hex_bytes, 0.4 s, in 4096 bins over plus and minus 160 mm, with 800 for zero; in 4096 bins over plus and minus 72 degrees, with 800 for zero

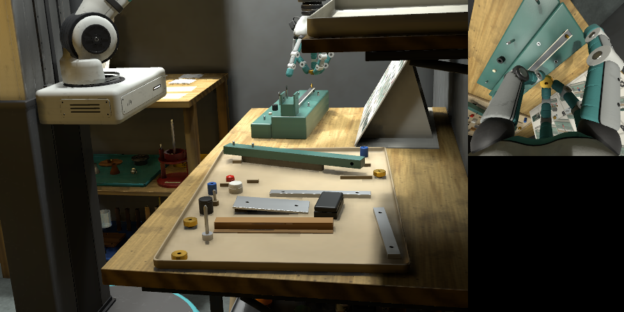R 203 299 1813, -2 100 -4, 89 0 -46, 18, tips 0 -16 145, 89 -29 145, 10 15 146, -10 14 146, -94 -31 143. Base. Camera 438, -2 29 96, 100 6 0

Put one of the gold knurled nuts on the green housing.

B356C392181A7F2514FB5800800800800800800800800800800800800800800800800800800
